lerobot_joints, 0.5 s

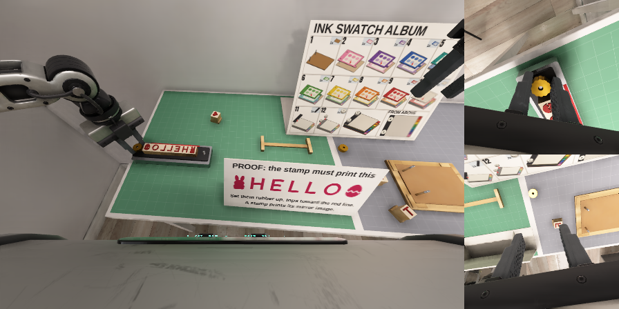R joints 101 78 -76 111 -78 112 -143, 355 -372 241, 0 0 -100, -3 -100 0, 47. L joints 98 68 -112 121 -95 76 -79, 364 282 45, 0 0 -100, 75 -66 0, 25. Torso joints 423. Base. Head 0 59. Camera 108 0 420, 52 0 -86, 0 -100 0
{"right_j1.pos": 100.7, "right_j2.pos": 78.3, "right_j3.pos": -75.6, "right_j4.pos": 110.9, "right_j5.pos": -78.2, "right_j6.pos": 112.3, "right_j7.pos": -143.2, "right_grip.pos": 43, "left_j1.pos": 98.1, "left_j2.pos": 67.9, "left_j3.pos": -112.4, "left_j4.pos": 120.5, "left_j5.pos": -95.0, "left_j6.pos": 75.6, "left_j7.pos": -78.7, "left_grip.pos": 22, "t1.pos": 423.0, "forward.pos": 0.0, "left.pos": 0.0, "turn_left.pos": 0.0, "pan.pos": 0.1, "tilt.pos": 58.9}

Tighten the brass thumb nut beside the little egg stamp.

{"right_j1.pos": 100.7, "right_j2.pos": 78.3, "right_j3.pos": -75.6, "right_j4.pos": 110.9, "right_j5.pos": -78.2, "right_j6.pos": 112.3, "right_j7.pos": -143.2, "right_grip.pos": 43, "left_j1.pos": 98.0, "left_j2.pos": 68.1, "left_j3.pos": -112.4, "left_j4.pos": 120.8, "left_j5.pos": -95.2, "left_j6.pos": 75.7, "left_j7.pos": -76.7, "left_grip.pos": 36, "t1.pos": 423.0, "forward.pos": -0.2, "left.pos": 0.0, "turn_left.pos": 0.0, "pan.pos": 0.1, "tilt.pos": 58.9}
